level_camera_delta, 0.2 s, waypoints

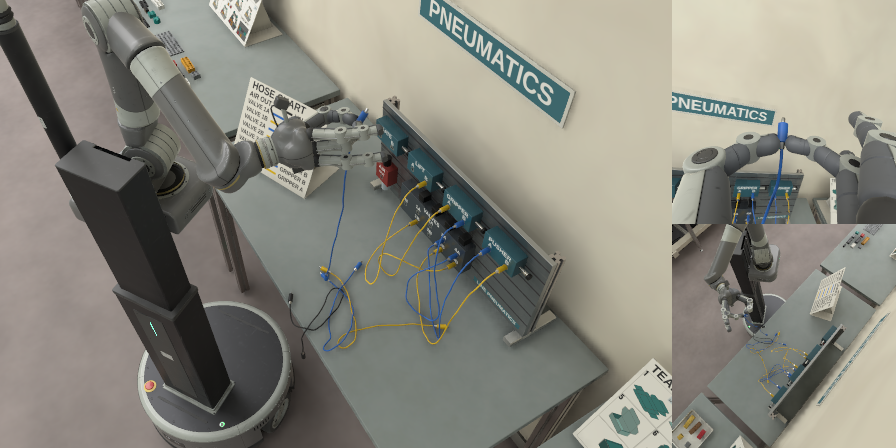R 26 767 910, 94 -10 33, 31 -19 -93, 6, tips 0 -17 159, 30 93 177, 0 12 161, -30 93 177. Base. Camera 1515, -2 76 64, 100 2 0

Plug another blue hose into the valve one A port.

R535514459497511504494t500522483i500501500m500468475r500501500 B500500500
